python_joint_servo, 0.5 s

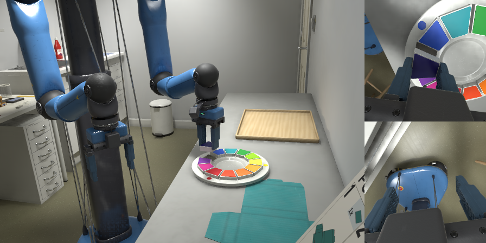R joints -12 4 110 0 -113 12, 439 -142 87, 0 0 -100, 0 -100 0, 94. L joints -4 1 109 0 -110 109, 432 190 67, 0 0 -100, 96 26 0, 40. Torso joints 735. Camera 1193 -393 474, -80 51 -32, 55 83 -6
right.servo_j([-0.202, 0.062, 1.914, 0.000, -1.975, 0.204])
right.gripper.move(0.094)
left.servo_j([-0.074, 0.012, 1.905, -0.001, -1.916, 1.910])
left.gripper.move(0.040)
torso.move(0.735)

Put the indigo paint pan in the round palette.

left.servo_j([-0.081, 0.008, 1.853, -0.003, -1.861, 1.925])
left.gripper.move(0.034)
